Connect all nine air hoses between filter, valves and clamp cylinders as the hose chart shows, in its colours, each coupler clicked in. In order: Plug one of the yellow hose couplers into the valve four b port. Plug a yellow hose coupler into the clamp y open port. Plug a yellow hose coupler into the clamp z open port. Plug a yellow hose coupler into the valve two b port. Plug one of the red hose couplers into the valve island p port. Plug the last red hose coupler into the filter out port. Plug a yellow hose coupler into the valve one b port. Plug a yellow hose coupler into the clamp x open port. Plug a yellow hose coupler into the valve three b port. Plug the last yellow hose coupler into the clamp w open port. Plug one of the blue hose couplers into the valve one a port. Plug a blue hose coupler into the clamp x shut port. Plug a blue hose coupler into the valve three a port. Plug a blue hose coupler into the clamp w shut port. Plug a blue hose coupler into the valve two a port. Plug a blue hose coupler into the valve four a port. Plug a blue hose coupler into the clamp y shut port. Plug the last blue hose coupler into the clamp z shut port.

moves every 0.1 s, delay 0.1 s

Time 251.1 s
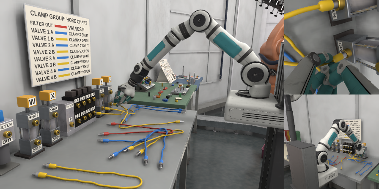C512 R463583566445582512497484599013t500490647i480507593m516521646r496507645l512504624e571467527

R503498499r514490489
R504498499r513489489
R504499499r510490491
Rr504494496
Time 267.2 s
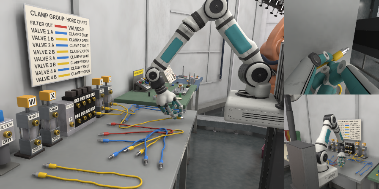C512 R542585518547588504534485407014t500489648i480507593m516521646r495505647l512504624e581455508

R503484489500514500500
R502484489500514500500
R502485489500514500500
R501488489499514500500
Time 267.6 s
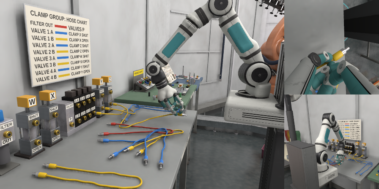C512 R542579513547588494514486402014t500489648i480507593m516521646r495506647l512504624e585452508

R500490490499514500500
R499493491500515500500
R498495491500515500500
R498496491500514500500
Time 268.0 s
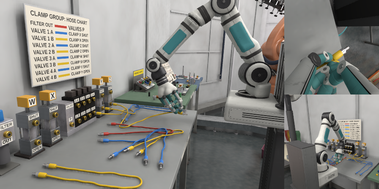C512 R541576508544588484492486401014t500489648i480507593m516521646r495506647l512504624e587451508

R498496490500514500500
R498496490499515500500
R498496491499514500500
R497496492500514500500
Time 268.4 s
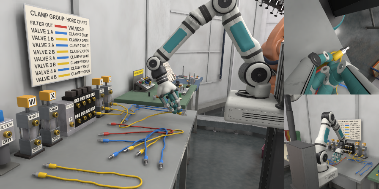C512 R539574503540588474471486406014t500489648i480507593m516521646r495506647l512504624e589450508

R497496491500514500500
R498496491500514501500
R498496491500515501500
R498496490499515500500
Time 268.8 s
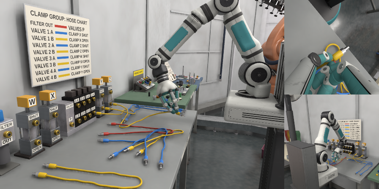C512 R538573499533588467450486414014t500489648i480507593m516521646r495506647l512504624e591448508

R497497491499514500500
R495497491500514500500
R494497491500514500500
R492498490500514500500
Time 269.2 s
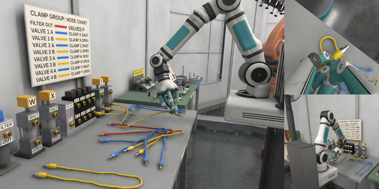C512 R535572494525588460433486427014t500489648i480507593m516521646r495506647l512504624e593448508

R491498490500515500500
R490498491500515501500
R490498491500514501500
R490498490500514500500
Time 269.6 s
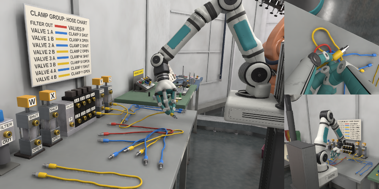C512 R530572490515588456419486444014t500489648i480507593m516521646r495506647l512504624e594447507

R490498490499514500500
R490498491499515501500
R491498491500515501500
R491498490500514500500
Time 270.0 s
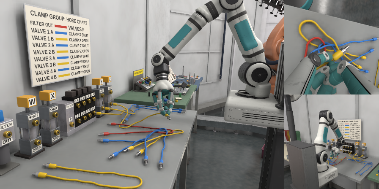C512 R524571485505588453408486463014t500489648i480507593m516521646r495506647l512504624e595446506

R491498490500514500500
R490498491500514500500
R490498491500514501500
R489498492500515501500
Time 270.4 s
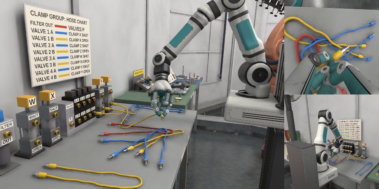C512 R520571481496588453403486481014t500489648i480507593m516521646r495506647l512504624e596446505

R489499494500515500500
R489500495500514500500
R488500496499514501500
R488499497499515501500
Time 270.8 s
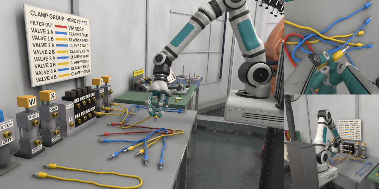C512 R513571478485588456401486506014t500489648i480507593m516521646r495506647l512504624e597446503

R488499497500515500500
R488499496500514500500
R488499496500514500500
R487499497500515500500
